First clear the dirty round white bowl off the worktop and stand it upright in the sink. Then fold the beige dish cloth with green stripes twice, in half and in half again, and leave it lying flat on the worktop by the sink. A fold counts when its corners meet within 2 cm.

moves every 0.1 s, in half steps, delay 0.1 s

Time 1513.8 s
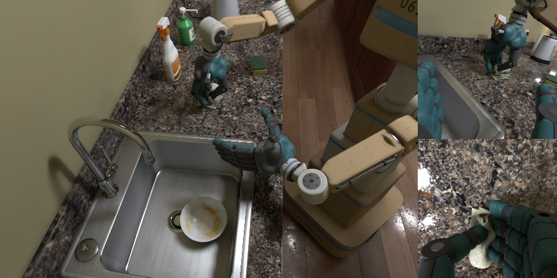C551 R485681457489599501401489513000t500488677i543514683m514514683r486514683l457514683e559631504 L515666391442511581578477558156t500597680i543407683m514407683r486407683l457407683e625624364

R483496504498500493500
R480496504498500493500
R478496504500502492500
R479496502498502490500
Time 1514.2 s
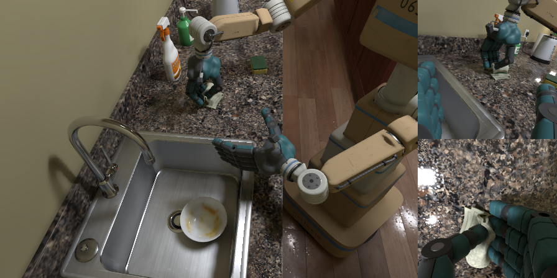C551 R479681458496600500401496513000t500488677i543514683m514514683r486514683l457513683e553626500 L515666391442511581578477559156t500597680i543407683m514407683r486407683l457407683e625624364

R482494502497500492500
R483496504498500493500
R489500503498500496500
R496504502
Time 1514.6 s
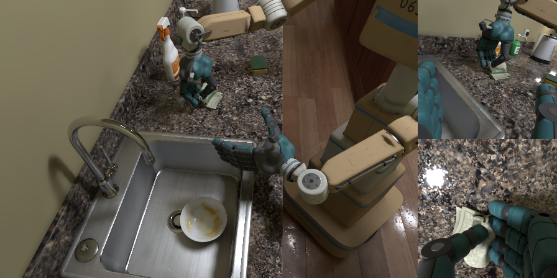C551 R475681458502600499401502513000t500488677i543513683m514513683r486514683l457513683e549622497 L515666391442511581578477559156t500597680i543407683m514407683r486407683l457407683e625624364

R499506501
R501504501
R503500500
R504498501
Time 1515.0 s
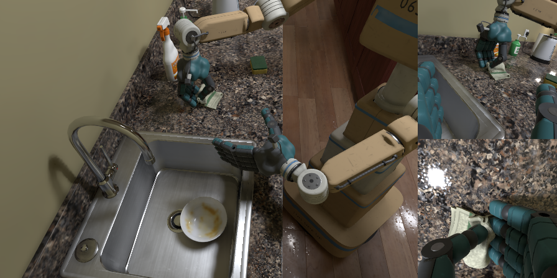C551 R474683459503600498401503513000t500488677i543513683m514513683r486513683l457513683e548621496 L515666391442511581578477558156t500597680i543407683m514407683r486407683l457407683e625624364

hold
hold
R503490500500500503500
R501486501500500506500
R501482501503500508500
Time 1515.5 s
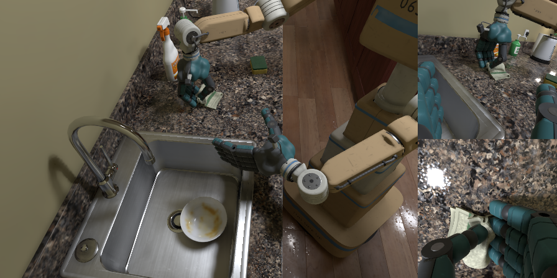C551 R474683459502600498401502513000t500488677i543513683m514513683r486513683l457513683e548621496 L515666391442511581578477558156t500597680i543407683m514407683r486407683l457407683e625624364

R501478501503500511500
R500474500503500514500
R499472501504502517500
R499472499502502518500
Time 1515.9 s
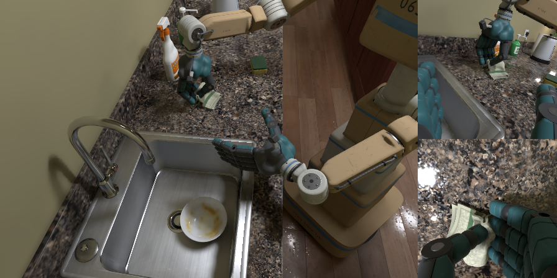C551 R473679459494600500401494512000t500488677i543513683m514514683r486514683l457513683e550623499 L515666391442511581578477558156t500597680i543407683m514407683r486407683l457407683e625624364

R497474500504500520500
R496472502504500520500
R496474502502500518500
R493476502502500518500
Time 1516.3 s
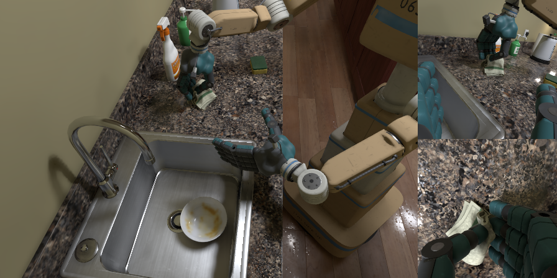C551 R471674459479598503403479513000t500488677i543514683m514514683r486514683l457514683e553626502 L515666391442511581578477558156t500597680i543407683m514407683r486407683l457407683e625624364

R493480502501500517500
R496484502502500513500
R499488501502500510500
R504494498
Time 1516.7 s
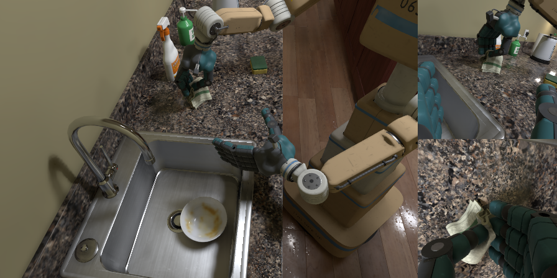C551 R469670460467594504406467512000t500488677i543514683m514514683r486514683l457514683e556628505 L515666391442511581578477558156t500597680i543407683m514407683r486407683l457407683e625624364

R510498498
R513502498500500503500
R514504497
R518508498502500504500
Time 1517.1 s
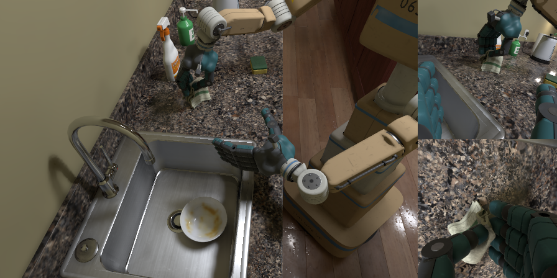C551 R470670459465594504407465512000t500488677i543514683m514514683r486514683l457514683e557630506 L515666391442511581578477558156t500597680i543407683m514407683r486407683l457407683e625624364

R518508498
R518508498
R518506498
R520506499
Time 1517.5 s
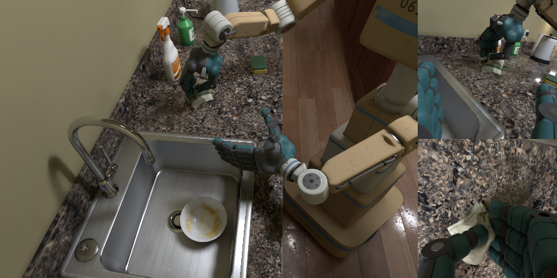C551 R473673459463593505408463512000t500488676i543514683m514514683r486514683l457514683e561633506 L515666391442511581578477558156t500597680i543407683m514407683r486407683l457407683e625624364

R520506499
R521508498500502497500
R521508498500502494500
R518508498498500490500
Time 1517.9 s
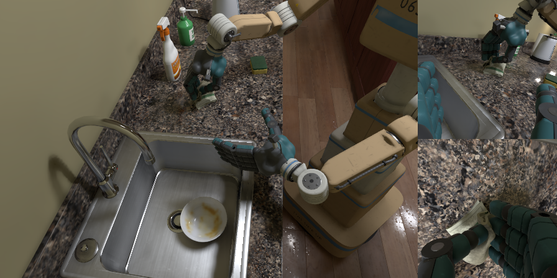C551 R477675458464593505408464512000t500488676i543514683m514514683r486514683l457514683e563635506 L515666391442511581578477558156t500597680i543407683m514407683r486407683l457407683e625624364

R515508498498500487500
R511508500498500487500
R510506498498500490500
R510502498498500493500
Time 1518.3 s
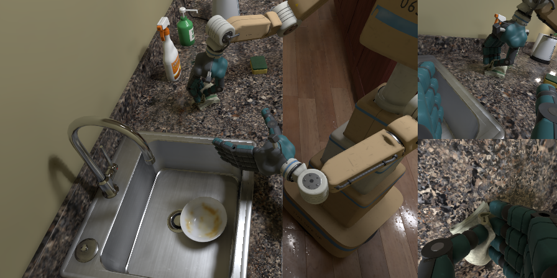C551 R480678458472596504405472512000t500488677i543514683m514514683r486514683l457514683e562634506 L515666391442511581578477558156t500597680i543407683m514407683r486407683l457407683e625624364

R507500498500500494500
hold
hold
hold
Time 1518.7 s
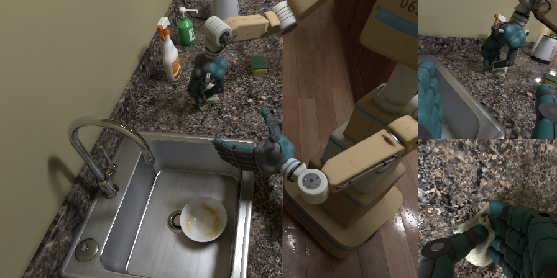C551 R480679458476597503404476512000t500488677i543514683m514514683r486514683l457514683e561633505 L515666391442511581578477558156t500597680i543407683m514407683r486407683l457407683e625624364

R508494500
R511492500
R515490498500500503500
R517490496
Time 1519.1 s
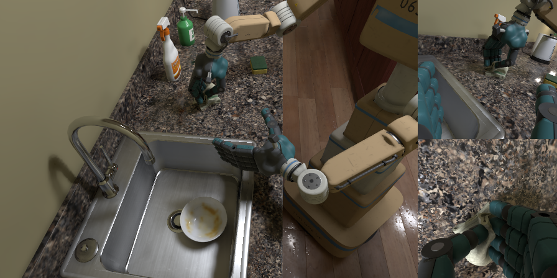C551 R482679458476597503404475512000t500488677i543514683m514514683r486514683l457514683e562634505 L515666391442511581578477558156t500597680i543407683m514407683r486407683l457407683e625624364

R520492496500500503500
R520492496500500503500
R520492496
R518494498
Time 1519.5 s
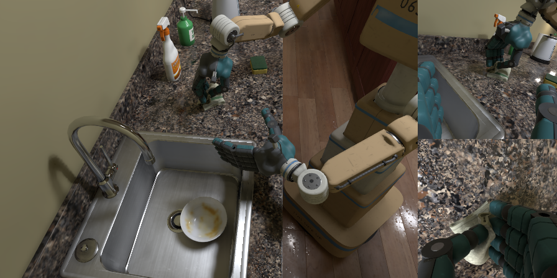C551 R485678457473596503404473512000t500488677i543514683m514514683r486514683l457514683e564636506 L515666391442511581578477558156t500597680i543407683m514407683r486407683l457407683e625624364

R520500496
R520504496
R521504495500500497500
R522504496500500494500
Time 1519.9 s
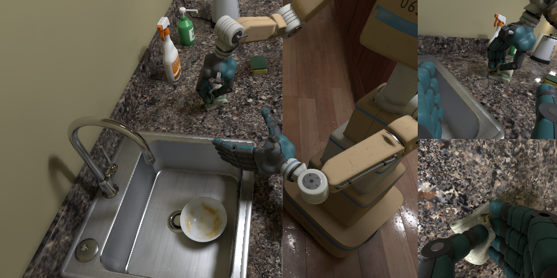C551 R489679456474596503404473512000t500488677i543514683m514514683r486514683l457514683e567637506 L515666391442511581578477558156t500597680i543407683m514407683r486407683l457407683e625624364

R521506498500500494500
R518508498500500492500
R515508498498502490500
R513506498498502490500
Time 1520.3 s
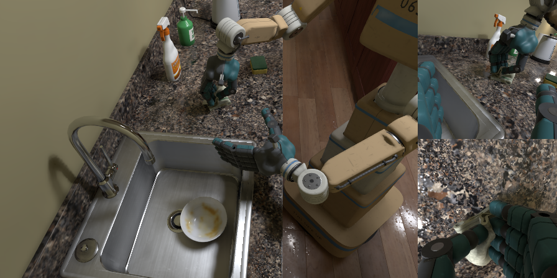C551 R493681455480598502403480513000t500488677i543514683m514514683r486514683l457514683e568638506 L515666391442511581578477558156t500597680i543407683m514407683r486407683l457407683e625624364

R510504498500500492500
R507502498500500494500
R504500498
hold
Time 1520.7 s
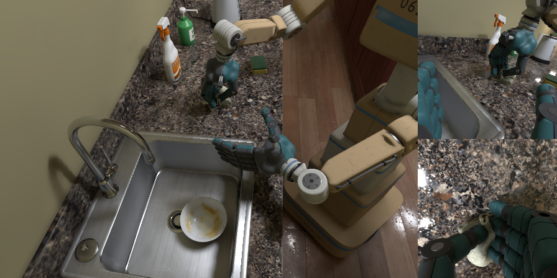C551 R494683455484599502402484513000t500488677i543514683m514514683r486514683l457514683e567638505 L515666391442511581578477558156t500597680i543407683m514407683r486407683l457407683e625624364

R503496500
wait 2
R500496500
R496494502499500499500
R492490503500500497500
R489490503500500497500
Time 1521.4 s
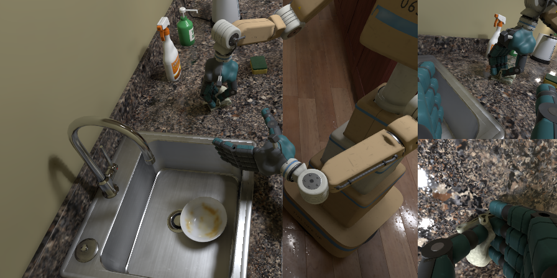C551 R492682455485599502402485513000t500488677i543514683m514514683r486514683l457514683e565636505 L515666391442511581578477558156t500597680i543407683m514407683r486407683l457407683e625624364

R485490502498500496500
R482490505498500496500
R480490506498500496500
R482492505500500494500
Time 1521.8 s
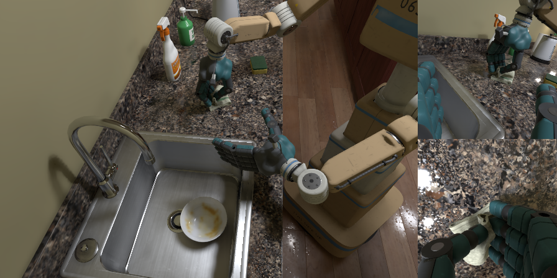C551 R489681456489599501402488513000t500488677i543514683m514514683r486514683l457514683e562634505 L515666391442511581578477558156t500597680i543407683m514407683r486407683l457407683e625624364

R480494504500500494500
R482496505500500494500
R482496505500500494500
R480496504498500493500
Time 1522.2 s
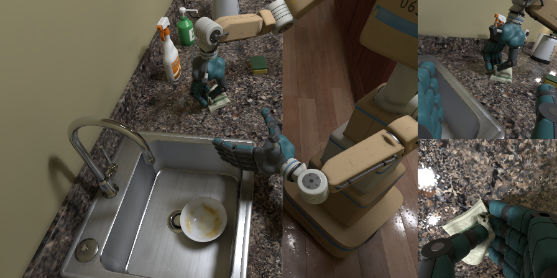C551 R484681457494600501401493513000t500488677i543514683m514514683r486514683l457514683e557630503 L515666391442511581578477558156t500597680i543407683m514407683r486407683l457407683e625624364

R482494502498500493500
R483494504498500493500
R483496504500500494500
R485496505500500494500
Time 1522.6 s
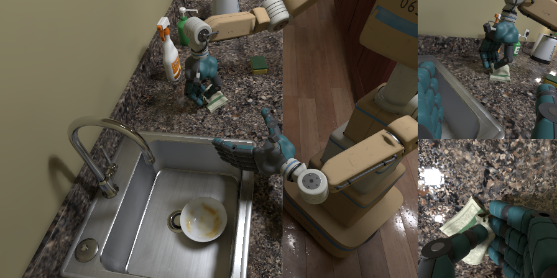C551 R479681458500600499401500513000t500488677i543513683m514513683r486514683l457513683e551625499 L515666391442511581578477559156t500597680i543407683m514407683r486407683l457407683e625624364

R489500503498500496500
R493504502
R497504500
R500502500500500500500
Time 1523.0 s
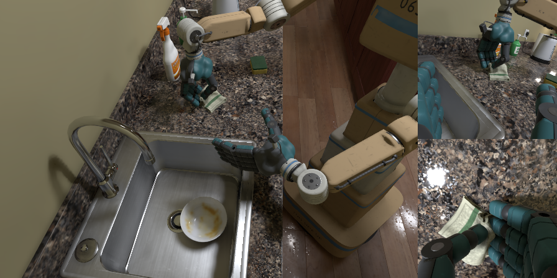C551 R476683458503600499401503513000t500488677i543513683m514513683r486513683l457513683e549623497 L515666391442511581578477558156t500597680i543407683m514407683r486407683l457407683e625624364

hold
hold
hold
R503496500502504504500t500511495i500494498m500494498r500494498l500494498
R501496499502506507500t500503499i500499499m500499499r500499499l500499499
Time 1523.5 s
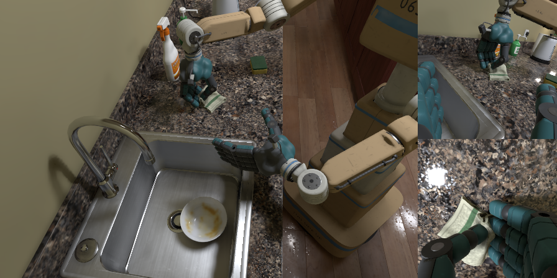C551 R476683458503600499401503512000t500488677i543513683m514513683r486513683l457513683e549622497 L515666391442511581578477558156t500597680i543407683m514407683r486407683l457407683e625624364

R503500497502506507500t500492503i500506501m500506501r500506501l500506501
R503502494503508506500t500491503i500505501m500505501r500505501l500505501
R501508496500510503500t500484503i500509501m500510501r500510501l500509501
R501508496500510500500t500490502i500503500m500504500r500504500l500503500
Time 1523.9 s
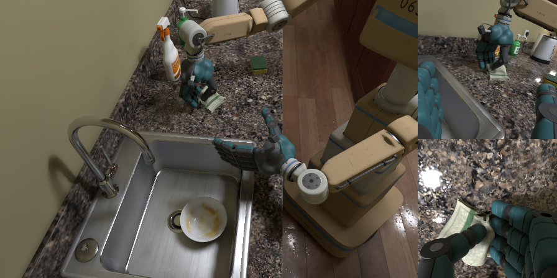C551 R475684458498600500402498517008t500484679i543517683m514517683r486517683l457517683e551624497 L515666391442511581578477558156t500597680i543407683m514407683r486407683l457407683e625624364

R501510499500508500500t500490501i500506500m500507500r500507500l500506500
R503508494500508500500t500495501i500501500m500502500r500502500l500501500
R506508497t500490500i500507500m500507500r500507500l500507500
R508506497t500493500i500502500m500502500r500502500l500502500
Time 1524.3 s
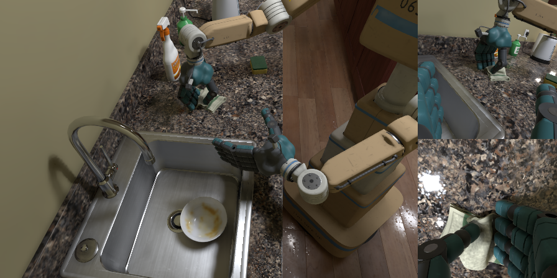C551 R475687457499600500403499524024t500474680i543524684m514524684r486524684l457524684e551624495 L515666391442511581578477558156t500597680i543407683m514407683r486407683l457407683e625624364

R510506498499500499500t500487500i500507500m500507500r500507500l500507500
R510506501t500486501i500506500m500506500r500506500l500506500
Rt500486501r500506500l500506500
Rt500488501r500505500l500504500
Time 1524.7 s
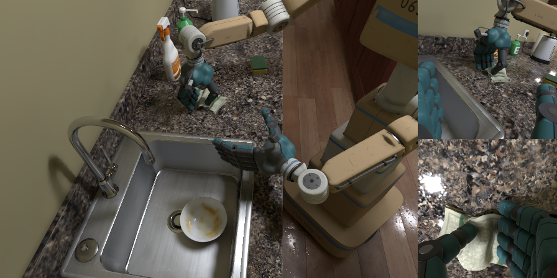C551 R475687457499600500403499525037t500467679i543530684m514530684r486530684l457530684e551624495 L515666391442511581578477558156t500597680i543407683m514407683r486407683l457407683e625624364

R507504501l500503500
Rt500494501i500499500m500499500r500501500l500501500
Rt500501501r500499500l500499500
Rt500503501
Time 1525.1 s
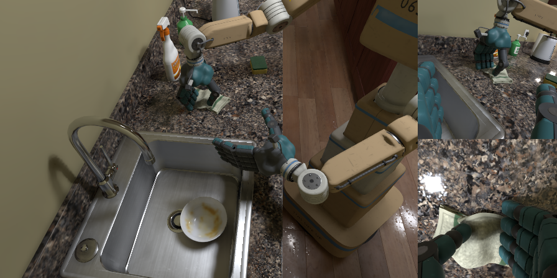C551 R475687457500600500403500525046t500460680i543532684m514532684r486532684l457532684e551624495 L515666391442511581578477558156t500597680i543407683m514407683r486407683l457407683e625624364

Rr500499500l500499500
R510504501i500500499m500500499
R511504502t500499500i500503500m500503500r500503500l500503500
R511504502500498500500t500496500i500506500m500506500r500506500l500506500
R513504501t500497500i500504500m500504500r500504500l500504500
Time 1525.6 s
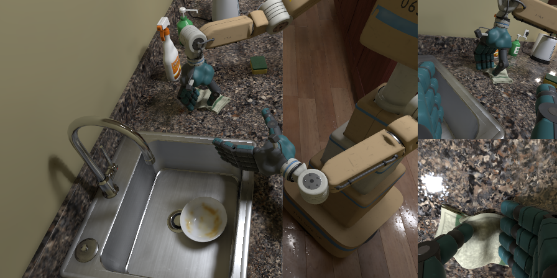C551 R476687457500600500403500525043t500463680i543532683m514532683r486532683l457532683e551625495 L515666391442511581578477558156t500597680i543407683m514407683r486407683l457407683e625624364

R514504502501498501500t500491501i500507500m500507500r500509500l500509500
R516506501501498501500t500494501i500502500m500502500r500505500l500505500
R516506501500498500500t500487501i500507500m500507500r500510500l500510500
R516504501500498500500t500490501i500501500m500501500r500505500l500505500
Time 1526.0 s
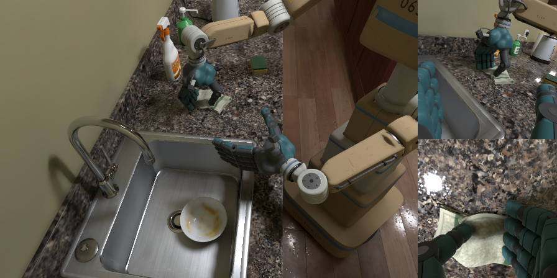C551 R477687457500600500403500523052t500461680i543539683m514539683r486539683l457539683e552626496 L515666391442511581578477558156t500597680i543407683m514407683r486407683l457407683e625624364

R514504499500498500500t500484501i500506500m500506500r500511500l500511500
R514504499500498500500t500488501i500501500m500501500r500507500l500507500
R514504499t500483500i500506500m500506500r500512499l500512499
R514504499501498501500t500487500i500502500m500502500r500508499l500508499
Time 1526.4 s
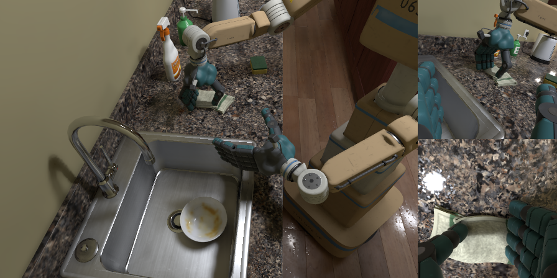C551 R479687456500600500402500522067t500453680i543545683m514545683r486545683l457545683e553626496 L515666391442511581578477558156t500597680i543407683m514407683r486407683l457407683e625624364

R514504499t500483499i500506500m500506500r500514499l500514499
R514504499500498500500t500486500i500502501m500502501r500511500l500511500
R513504501500496500500t500483499i500506500m500506500r500515499l500515499
R513504501i500502500m500502500
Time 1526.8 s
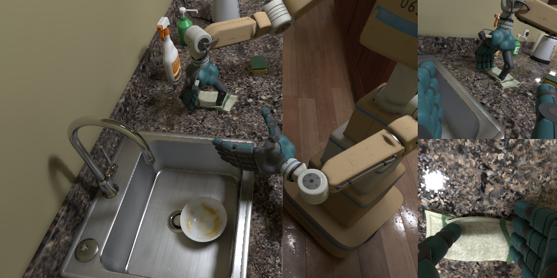C551 R481688456500600500402500520088t500440680i543554683m514554683r486554683l457554683e553627497 L515666391442511581578477558156t500597680i543407683m514407683r486407683l457407683e625624364

R514502499t500486499i500504500m500504500r500515499l500515499
R514502499499498501500t500488499i500503500m500503500r500507500l500514499
R513502501t500490500i500503501m500503501r500504501l500515499
R513500501500498503500r500500501l500507500
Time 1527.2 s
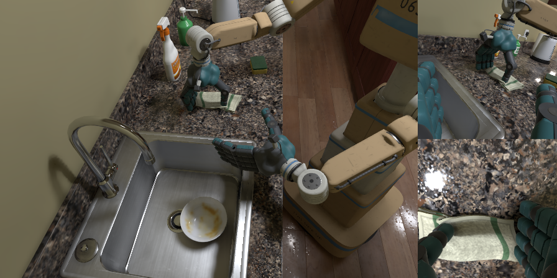C551 R482688456500600500402501519107t500429679i543562683m514562683r486562683l457562683e554628498 L515666391442511581578477558156t500597680i543407683m514407683r486407683l457407683e625624364

Rt500498500i500498500m500498500l500500501
Rt500506501r500496500l500497500
Rt500508501i500497500m500497500r500497500l500497500
hold
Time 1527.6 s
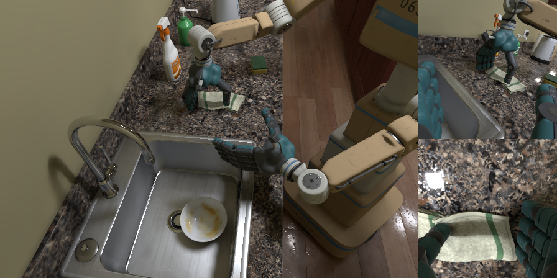C551 R483688456500600499402500518113t500425679i543563683m514563683r486563683l457563683e555629498 L515666391442511581578477558156t500597680i543407683m514407683r486407683l457407683e625624364

hold
Rt500505501
Rt500505501
Rt500506501i500498500m500498500r500498500l500499500
R503496503t500509501i500497500m500497500r500497500l500497500
R503492503t500510501
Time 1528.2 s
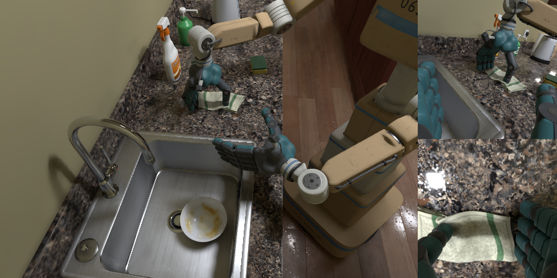C551 R483688456501600499402501518104t500431680i543561683m514561683r486561683l457561683e555629498 L515666391442511581578477558156t500597680i543407683m514407683r486407683l457407683e625624364

R504486501i500497500m500497500r500497500l500497500
R504478501
R504472501t500500501i500502500m500502500r500502500l500502500
R501470501t500498500i500504500m500504500r500504500l500504500
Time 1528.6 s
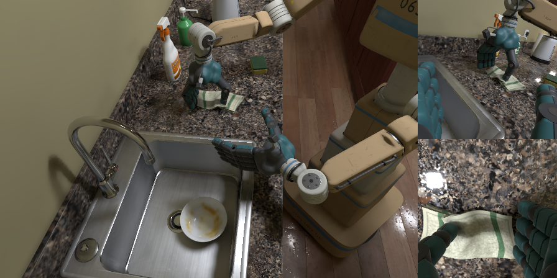C551 R483685456500600500402500518095t500437681i543558683m514558683r486558683l457558683e555628499 L515666391442511581578477558156t500597680i543407683m514407683r486407683l457407683e625624364

R497468503499498501500t500490500i500511500m500511500r500511500l500511500
R494468503t500496499i500504500m500504500r500504500l500504500
R496472504t500492499i500507500m500507500r500507500l500507500
R496476504499498501500t500496500i500503500m500503500r500503500l500503500
